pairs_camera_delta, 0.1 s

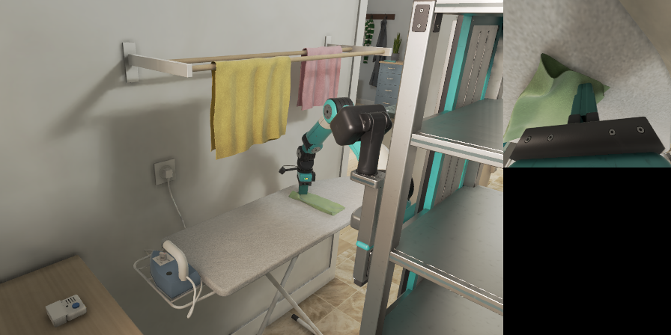R 234 109 1707, -2 92 40, -1 -40 92, 0. Camera 1627, 2 -93 -37

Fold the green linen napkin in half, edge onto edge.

position x=+0 y=+1 z=+3 rotation rx=+0.1 ry=+0.0 rz=+0.0
